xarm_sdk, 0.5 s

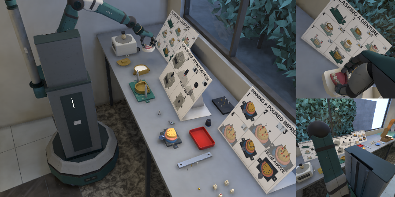R 60 -584 945, 3 -4 -100, -8 -100 3, 38, tips 15 20 124, 21 68 124, 4 79 126. Base. Camera -1531 35 1940, 70 -28 -66, -36 -93 0
arm.set_servo_cartesian([60.0, -583.7, 944.6, 178.0, -2.1, -4.3])
arm.set_gripper_position(337)
arm.move_thumb(15.1, 20.5, 123.9)
arm.move_index(21.5, 67.8, 124.5)
arm.move_middle(3.7, 79.2, 126.0)
base.move(0.0, 0.0, 0.0)

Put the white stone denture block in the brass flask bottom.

arm.set_servo_cartesian([-6.7, -556.1, 961.1, 178.2, -2.5, -11.8])
arm.set_gripper_position(204)
arm.move_thumb(14.5, 34.2, 120.7)
arm.move_index(21.1, 69.6, 124.8)
arm.move_middle(5.0, 65.4, 122.4)
base.move(0.3, 0.0, 0.0)
